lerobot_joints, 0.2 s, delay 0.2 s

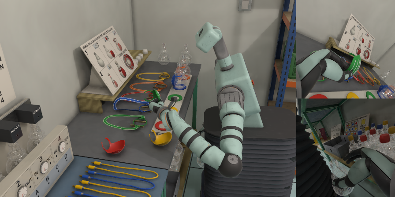R joints -5 25 0 65 138 -89 -37, 205 -247 407, -34 83 -44, 92 38 0, 55, tips 13 7 104, 20 75 105, 6 74 105. L joints 10 70 22 134 130 -37 57, 453 195 940, -10 -99 -13, -99 10 -1, 0, tips 13 -32 104, 20 -40 105, 5 -41 105. Torso joints 76. Base. Camera 270 1400 1596, 17 -87 -47, -98 -17 -5
{"right_j1.pos": -4.8, "right_j2.pos": 24.9, "right_j3.pos": -0.3, "right_j4.pos": 64.7, "right_j5.pos": 137.9, "right_j6.pos": -89.0, "right_j7.pos": -37.2, "right_grip.pos": 68, "right_thumb_x.pos": 12.9, "right_thumb_y.pos": 6.9, "right_thumb_z.pos": 104.5, "right_index_x.pos": 19.9, "right_index_y.pos": 74.7, "right_index_z.pos": 105.5, "right_middle_x.pos": 5.5, "right_middle_y.pos": 74.4, "right_middle_z.pos": 105.2, "left_j1.pos": 9.6, "left_j2.pos": 70.1, "left_j3.pos": 22.3, "left_j4.pos": 133.5, "left_j5.pos": 130.3, "left_j6.pos": -37.4, "left_j7.pos": 57.2, "left_grip.pos": 0, "left_thumb_x.pos": 12.7, "left_thumb_y.pos": -32.2, "left_thumb_z.pos": 103.6, "left_index_x.pos": 20.3, "left_index_y.pos": -40.1, "left_index_z.pos": 104.8, "left_middle_x.pos": 5.0, "left_middle_y.pos": -41.1, "left_middle_z.pos": 104.5, "t1.pos": 75.9, "forward.pos": 0.0, "left.pos": 0.0, "turn_left.pos": 0.0}

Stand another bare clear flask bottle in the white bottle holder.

{"right_j1.pos": 3.4, "right_j2.pos": 24.3, "right_j3.pos": -5.5, "right_j4.pos": 60.6, "right_j5.pos": 134.3, "right_j6.pos": -90.7, "right_j7.pos": -34.8, "right_grip.pos": 72, "right_thumb_x.pos": 13.0, "right_thumb_y.pos": 3.6, "right_thumb_z.pos": 104.4, "right_index_x.pos": 20.2, "right_index_y.pos": 75.6, "right_index_z.pos": 105.5, "right_middle_x.pos": 5.5, "right_middle_y.pos": 74.5, "right_middle_z.pos": 105.2, "left_j1.pos": 9.5, "left_j2.pos": 70.0, "left_j3.pos": 22.3, "left_j4.pos": 133.5, "left_j5.pos": 130.3, "left_j6.pos": -37.5, "left_j7.pos": 57.1, "left_grip.pos": 0, "left_thumb_x.pos": 15.8, "left_thumb_y.pos": -53.3, "left_thumb_z.pos": 93.6, "left_index_x.pos": 15.6, "left_index_y.pos": -26.9, "left_index_z.pos": 97.8, "left_middle_x.pos": 4.4, "left_middle_y.pos": -31.2, "left_middle_z.pos": 98.6, "t1.pos": 75.9, "forward.pos": 0.0, "left.pos": 0.0, "turn_left.pos": 0.0}
